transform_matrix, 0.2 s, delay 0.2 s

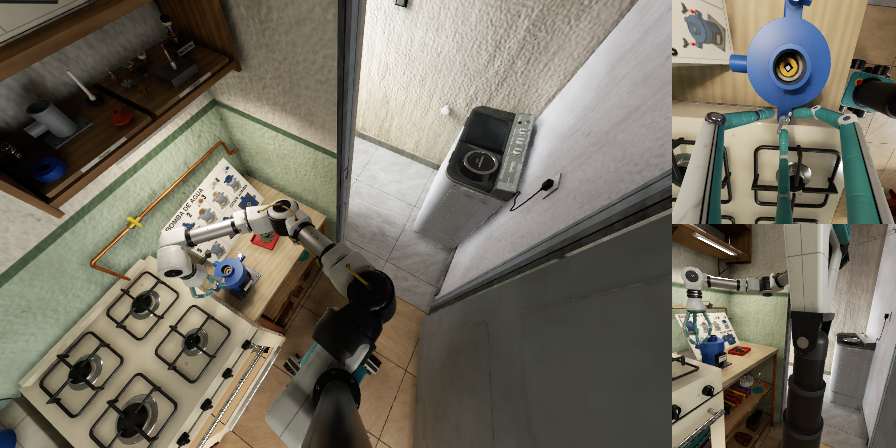R 550 55 964, -1 0 -100, -95 30 1, 33, tips 0 -23 199, 19 12 199, -20 11 199. Base. Camera 18 -55 1985, 28 -36 -89, -78 -62 0
matrix: -0.298 -0.955 -0.007 0.550 -0.955 0.298 0.003 0.055 -0.001 0.007 -1.000 0.964; gripper: 0.033; thumb: 0.000 -0.023 0.199; index: 0.019 0.012 0.199; middle: -0.020 0.011 0.199
base: 0.000 0.000 0.000

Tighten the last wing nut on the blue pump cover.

matrix: -0.298 -0.954 -0.006 0.551 -0.954 0.298 0.003 0.055 -0.001 0.007 -1.000 0.964; gripper: 0.024; thumb: 0.000 -0.018 0.199; index: 0.016 0.009 0.199; middle: -0.016 0.009 0.199
